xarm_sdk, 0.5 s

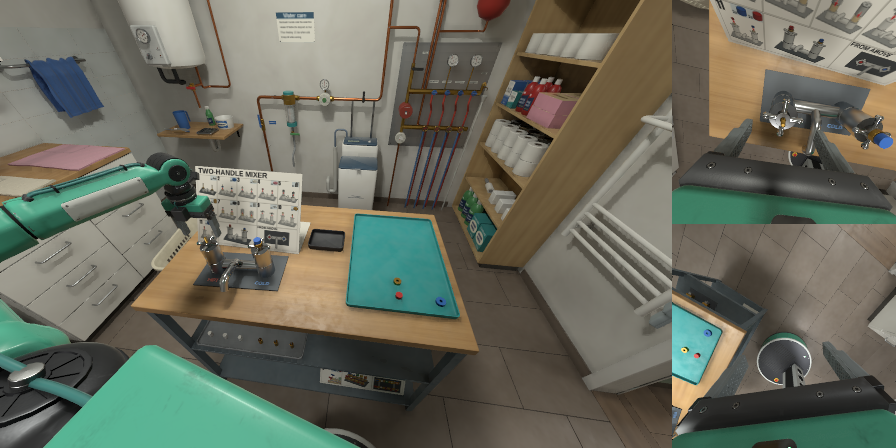R 420 -421 1142, 0 0 -100, -57 -82 0, 110. L 467 593 1005, 0 0 -100, 27 -96 0, 90. Base. Camera 133 30 1469, 71 26 -65, 35 -94 0
right.set_servo_cartesian([420.0, -420.7, 1142.2, -179.8, 0.0, -34.8])
right.set_gripper_position(850)
left.set_servo_cartesian([467.3, 593.4, 1004.7, 179.9, 0.1, 15.5])
left.set_gripper_position(696)
base.move(0.0, 0.0, 0.0)

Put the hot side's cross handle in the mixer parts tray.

right.set_servo_cartesian([420.1, -420.8, 1142.1, -179.8, 0.0, -34.8])
left.set_servo_cartesian([467.5, 596.2, 964.6, 180.1, 0.0, 15.6])
base.move(-0.1, 0.0, 0.0)
